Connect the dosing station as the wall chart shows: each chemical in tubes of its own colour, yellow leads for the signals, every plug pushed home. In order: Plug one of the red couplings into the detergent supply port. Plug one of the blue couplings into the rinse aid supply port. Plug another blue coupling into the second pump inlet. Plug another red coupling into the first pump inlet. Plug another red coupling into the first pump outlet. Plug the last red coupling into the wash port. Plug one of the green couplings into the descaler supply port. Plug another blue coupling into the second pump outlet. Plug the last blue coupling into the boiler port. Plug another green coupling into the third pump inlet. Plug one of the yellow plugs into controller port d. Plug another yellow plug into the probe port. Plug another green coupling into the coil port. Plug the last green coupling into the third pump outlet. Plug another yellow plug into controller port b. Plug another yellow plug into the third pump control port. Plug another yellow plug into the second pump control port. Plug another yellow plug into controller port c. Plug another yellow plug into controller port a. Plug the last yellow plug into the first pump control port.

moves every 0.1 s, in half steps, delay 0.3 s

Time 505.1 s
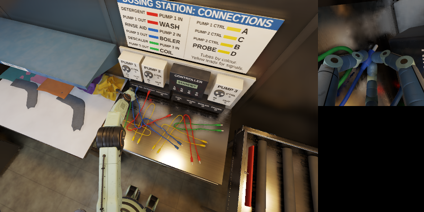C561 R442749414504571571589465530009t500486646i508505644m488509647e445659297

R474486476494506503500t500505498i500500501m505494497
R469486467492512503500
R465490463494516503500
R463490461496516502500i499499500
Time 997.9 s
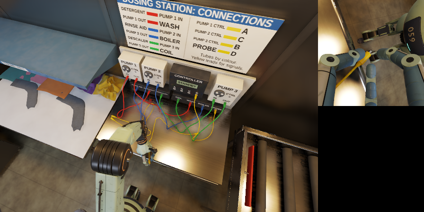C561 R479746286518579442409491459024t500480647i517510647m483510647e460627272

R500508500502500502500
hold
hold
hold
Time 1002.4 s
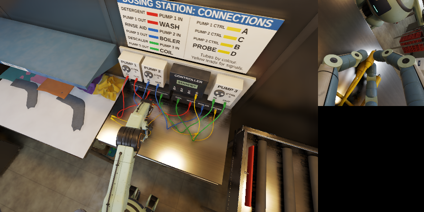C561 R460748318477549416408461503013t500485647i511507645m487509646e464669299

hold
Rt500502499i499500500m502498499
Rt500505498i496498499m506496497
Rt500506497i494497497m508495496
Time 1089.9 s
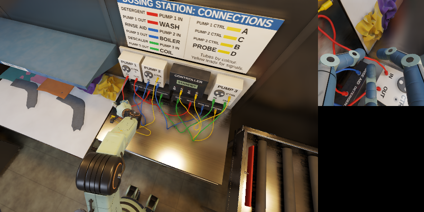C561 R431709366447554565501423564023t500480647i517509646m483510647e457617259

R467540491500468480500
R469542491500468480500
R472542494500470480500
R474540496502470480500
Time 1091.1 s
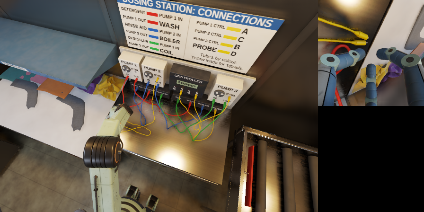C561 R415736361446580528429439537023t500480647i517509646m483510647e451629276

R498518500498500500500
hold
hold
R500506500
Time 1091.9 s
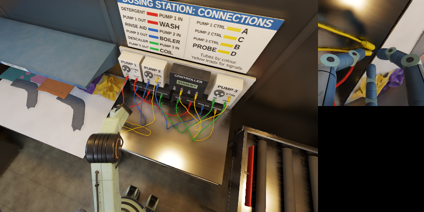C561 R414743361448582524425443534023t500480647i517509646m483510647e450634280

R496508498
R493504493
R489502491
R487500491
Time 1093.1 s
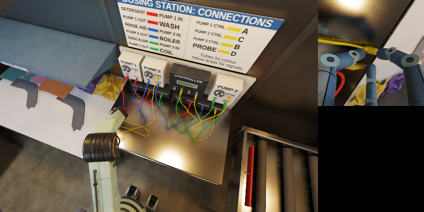C561 R407747358448582524425443534023t500480647i517509646m483510647e447635281

R494500481
R496500482t500499500
R497500486
R499502490
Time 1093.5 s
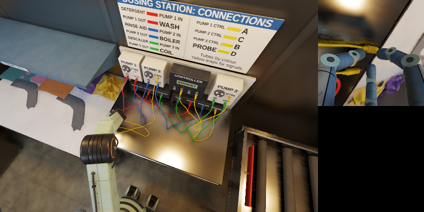C561 R405747354448582524425443534023t500481647i517509646m483510647e446633279

R498500496
R498500498
hold
hold
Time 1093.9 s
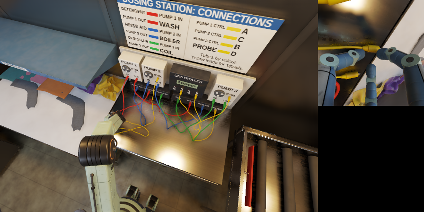C561 R404747351448582524425443534023t500480647i517509646m483510647e446631278

hold
R502492500
R504484498
R504478494502500502500
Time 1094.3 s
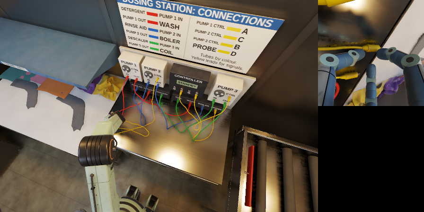C561 R404747351448582524425443534023t500480647i517509646m483510647e445631278

R507474489500502504500
R512474481489504507500
R514476475481506512500
R517484469475508514500
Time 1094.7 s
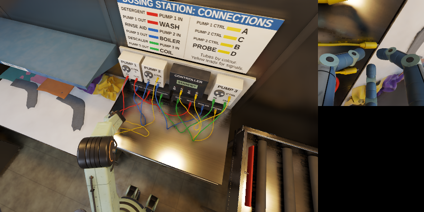C561 R405743350447581524426442533023t500480647i517509646m483510647e446629276

R517488465471508514500
R517492463469506511500
R519498462467506511500
R519504465469506509500
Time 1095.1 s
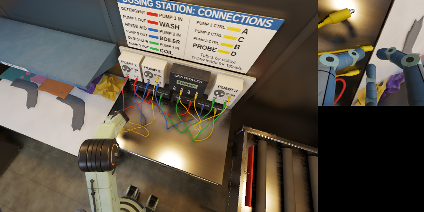C561 R408739344441579515433442546024t500480647i517509646m483510647e449627273

R517508469469504509500
R512512475469502507500
R510516479469502505500
R505516486474502504500
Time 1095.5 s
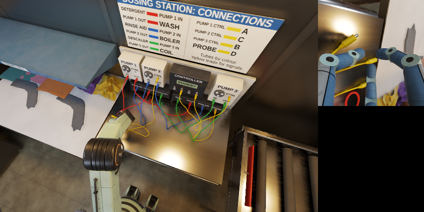C561 R412738335435576500440449562024t500480647i517509646m483510647e452628274

R503516490480500504500
R502516496486500503500
R502514498492500501500
R502510500
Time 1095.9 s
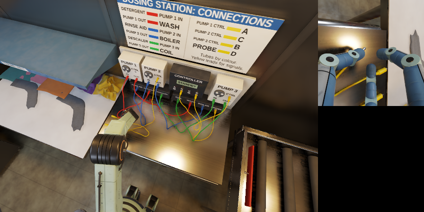C561 R413741331432572485443461573024t500480647i517509646m483510647e454633279

R500504500
hold
hold
R500508500
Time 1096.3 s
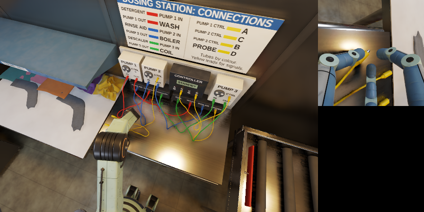C561 R414744330431570482444465575024t500480647i517509646m483510647e455636282

R500518498500502500500
R498520498
R498516498
R498512500500500498500
R500508500
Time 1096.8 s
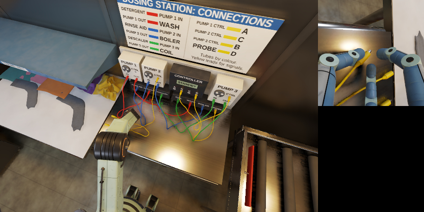C561 R414746330431570482444465575024t500480647i517509646m483510647e455637283

R500504500
hold
hold
R500504502t500504500i496498500m505497499
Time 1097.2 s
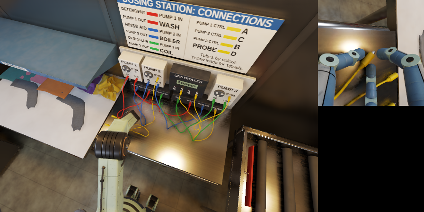C561 R414748330432571482444465575023t500481646i517509646m483510647e455638284

Rm505497499
R500506502t500504500i496498500m504497500
Rt500504500i496498500m503498500
Rt500501499i497498498m503498498
R500504502t500503498i494496496m507495495
Rt500503498i494497496
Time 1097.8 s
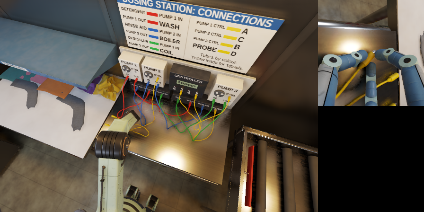C561 R414749330432571482444465575014t500485646i513508646m487508646e455639284

Rt500504499i495497498m507495497
Rm505494497
Ri499499500
R498500502
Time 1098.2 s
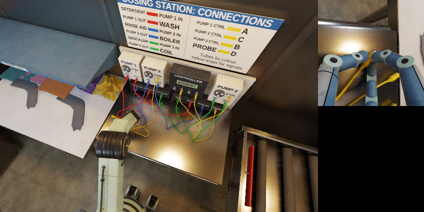C561 R414749330432571482444465575008t500487645i508504643m489508645e455639284

R494490503502502500500
R487478509506504501500m503494498
R478474518506510501500t500502499i502502501m501495499
R468472527506516501500m500496499
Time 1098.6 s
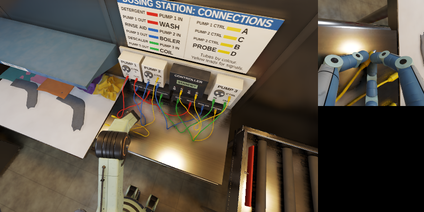C561 R414749330432571482444465575006t500487646i506503643m490508645e455639284

R458476541506520501500m501496499
R456482548506522503500i502501501
R464492549504528502500
R476500544500532502500t500503499i500499500m503496498
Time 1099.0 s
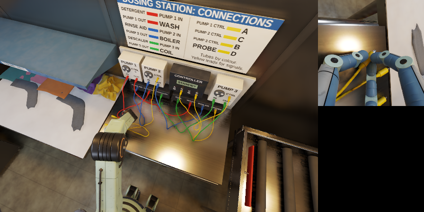C561 R409744334431571490450462578008t500486646i507504644m488507646e453635281

R489504531498532504500t500504499i499499500m504496498
R500508522496530502500t500504498i498499499m505495497
R507510513494526501500m504496498
R508510505494522501500t500502499i501501501m502497499
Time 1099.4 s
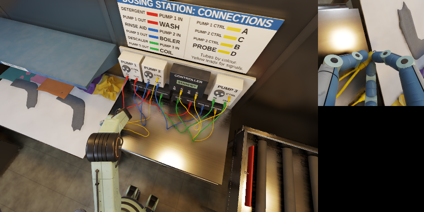C561 R401742345430571505466460585009t500486646i509505644m488507646e449635281

R508510501496514500500
R506510501496508500500
R502506500498504500500t500503499m503496498
R500502500
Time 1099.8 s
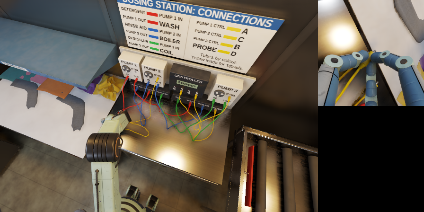C561 R402744349431570516485464592008t500486646i507504644m488507646e449635281

hold
hold
R502504498501500510500t500502499m502497499
R504508496504500522500t500501500m501499500
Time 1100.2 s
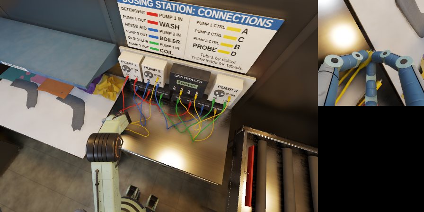C561 R402745349432571518488465593009t500486646i508505645m488507646e449635281

R506510497506500529500t500499500i501501500m499501500
R506512499507500531500t500498500
R506514501507500531500
R506514501507500531500
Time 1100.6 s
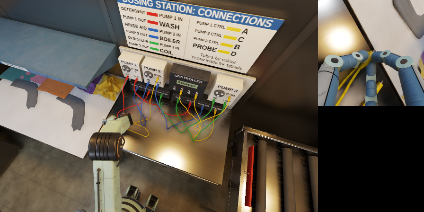C561 R402746348426565519491463592009t500486646i509505645m488508646e451637283

R504512498506500525500m497498501
R502510498505500516500t500501500m496498501
R500506498501500510500m495497501
Rm494497502
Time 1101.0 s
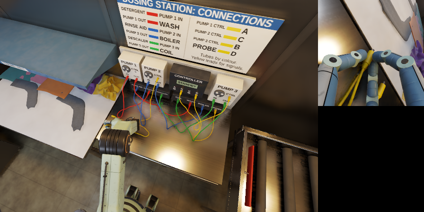C561 R403748348414545522500457590012t500484646i509506645m490510645e456645289

Rm493497502
Rm493496502
Rt500502500i502500502m494494502
Rt500502499i500499500m498494500
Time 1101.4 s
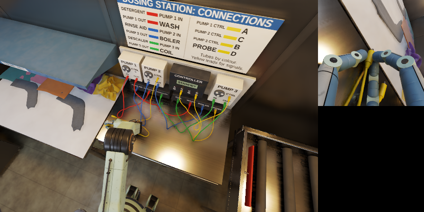C561 R404748348410537523504455589011t500485647i509506645m491511645e458649291

Rt500506497i495497497m503492497
R498506498t500506497i493496496m504492497
hold
hold
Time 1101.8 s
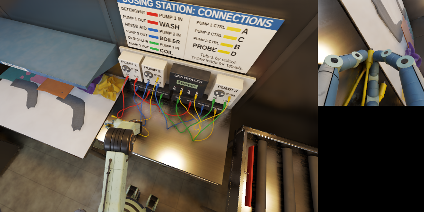C561 R404748348410537523504455589011t500486646i511506646m491511646e458649291

Rm501493498
hold
hold
R498500500
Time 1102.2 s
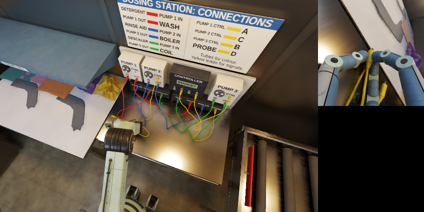C561 R404748348410537523504455589008t500486646i509505645m493510645e458649291

R500494500
R500490500
R502486498t500504498i499499499m500495499
R502484498i500499500m501496499
R502482500m502497499
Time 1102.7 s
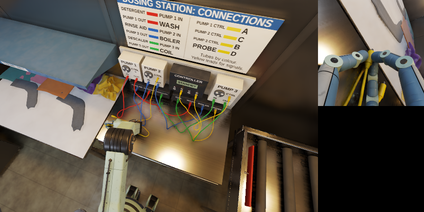C561 R404747348410537523504456590008t500486646i508504644m491509645e458649291

hold
hold
hold
hold
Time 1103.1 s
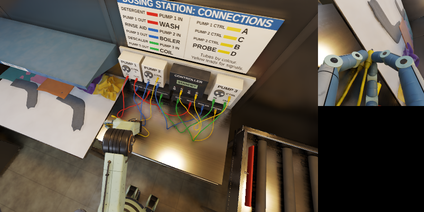C561 R404744348410538523504456590008t500486646i508505645m490509645e458646289

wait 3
Rm504497498
R500500502
R499504506
R499508508
R499512510
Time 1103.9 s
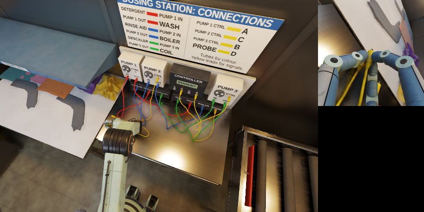C561 R404744348410538523504456590008t500486646i508505645m490509645e458646289

R499512508
R500510504
R500506500
hold
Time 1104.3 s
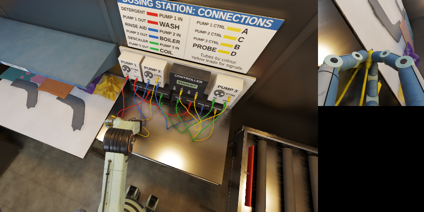C561 R404746350410538523504456590008t500486646i509504645m491510645e458648290

hold
hold
R500502500t500503499m502498499
Rt500501500i500499500m501499500
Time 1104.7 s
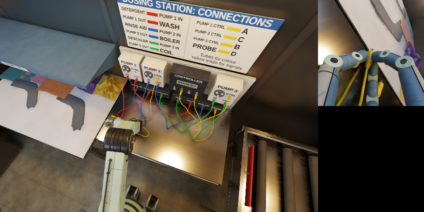C561 R404747350410538523504456590008t500486646i509504645m491510645e458649291

R500504500t500499500i501501500m499500500
R502506500t500498500i502501500m498501500
R502506500
R500504500
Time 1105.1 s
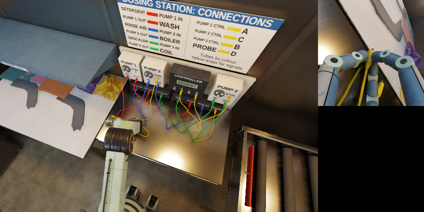C561 R404747350410538523504456590009t500486646i509504645m491510645e458649291

R500504500t500501500
hold
Ri498499499m500499500
Ri497499499
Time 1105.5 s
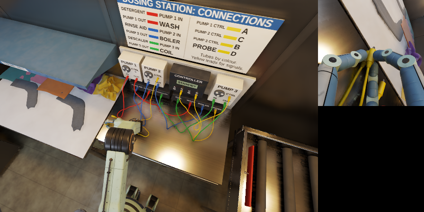C561 R404748350410538523504456590014t500484646i512506645m489511645e458650291

Ri496498499
hold
Ri499500500m498498500
Rt500501500i498500499m499497500
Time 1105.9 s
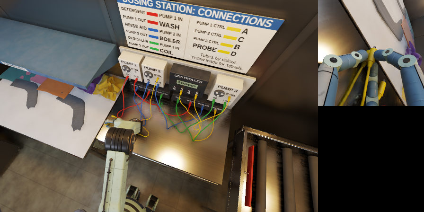C561 R404749350410537523504456590014t500485646i513507646m489510645e458650291

Rt500504498i494497497m503495498
Rt500506497i492496496m506495497
Rt500504498i494496497
Rt500504498i493496496
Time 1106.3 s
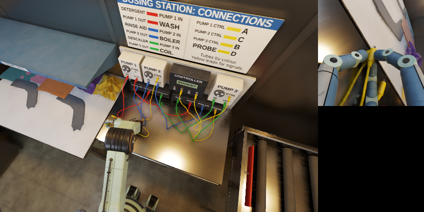C561 R404749350410537523504456590013t500485646i513507646m488509646e458650291

R500502500
hold
hold
R500494500
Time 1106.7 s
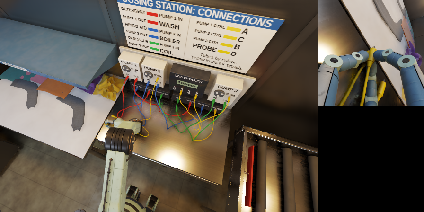C561 R404749350410537523504456590010t500487645i512506646m489507645e458650291

R502482498500502498500
R504468496t500503499i495497498m503498498
R509460491500504498500t500502499i496498498m502499499
R523448484500508498500
R538438475500512498500t500502499i496498498
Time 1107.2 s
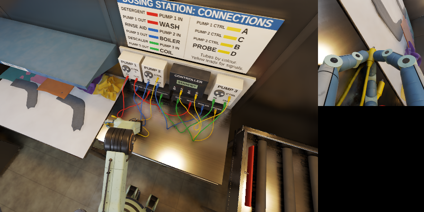C561 R404747350410538523504456590010t500487645i511506645m489507645e458648290

R555444465498516498500
R566458455498518498500
R572470456500520498500t500503499i495497498m504499499
R576474458500520498500t500504498i494496497m505498498
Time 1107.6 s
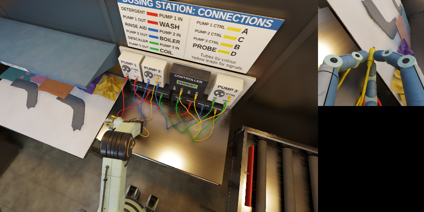C561 R409736346413539529509455589010t500486645i511506645m489507645e460637282

R578476458498520500500
R580476461498520500500
R579474463500522500500
R577472464500522500500
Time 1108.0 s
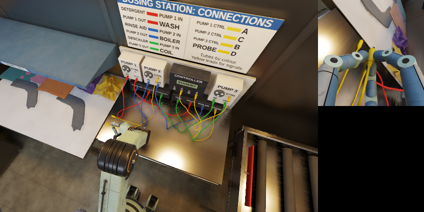C561 R425728337419541542522455587010t500486645i511506646m489507645e465626270

R575472468498524502500
R575470472496524502500
R576468476496524502500
R578464479498526502500
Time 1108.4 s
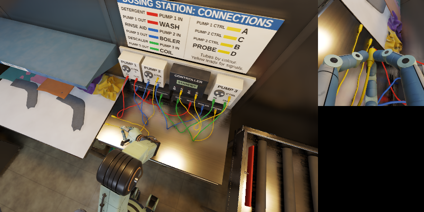C561 R443722329427541555537456582010t500487645i511506645m490507645e470619259

R576460482498526502500
R576458484496526504500
R573454488496526504500
R571450490498526504500
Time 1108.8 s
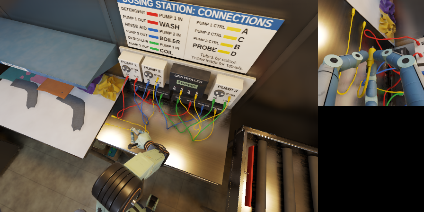C561 R460715323438541567552458574010t500487645i511506645m490507645e471614248

R571446494497526506500
R570444498495526508500t500503499
R570446504495528508500t500502499i495497497m503499498
R567448510497528508500t500502500i496497498
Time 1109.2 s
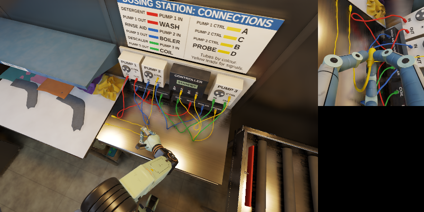C561 R477705321451541577567462564010t500487645i511506645m489507645e468609238

R571448516499530510500i496498498m502499499
R574452522499530512500
R572460530499530514500
R569468538499532514500t500503498i495497497m504498498
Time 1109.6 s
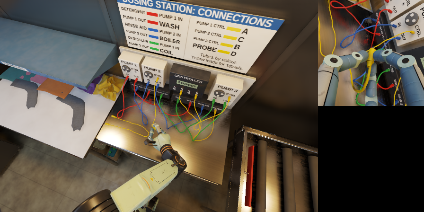C561 R493693321465541584581468550010t500486646i511506645m489507645e464607232

R564480546499534516500t500504498i494496497m505498497
R560492549498534518500m506497497
R556504553500532518500
R551510557502532518500m505498498
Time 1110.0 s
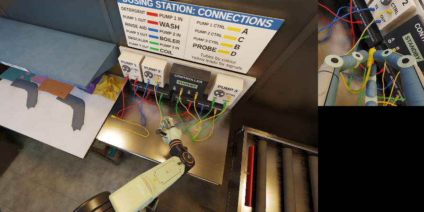C561 R509684328481540590593478530010t500487646i511506645m489507645e464607231

R549518562502532520500m504498498
R545524566504530520500
R542532570505526516500
R542542570503524514500
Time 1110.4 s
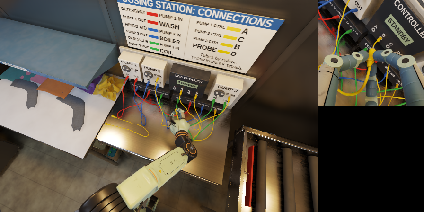C561 R522683340497538592599492506009t500487646i511506645m490507645e469609237

R536548569503522512500
R530552567503520508500
R527556565501518508500
R521554558501514506500
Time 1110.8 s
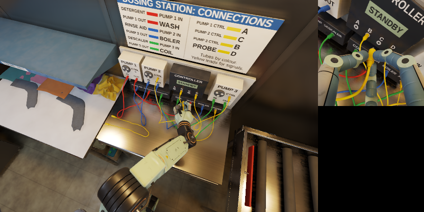C561 R533690354510537592599506487009t500487646i511506645m490507645e476615247

R516548550502510504500
R511540539502508502500
R505532531
R504522520502502500500
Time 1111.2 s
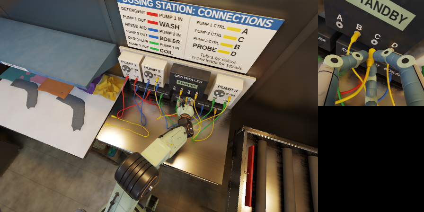C561 R539701368519536591596513474009t500487646i511506645m490507645e482625259

R503510510t500502499i496497498m501499500
R500504504
hold
Rm502499499
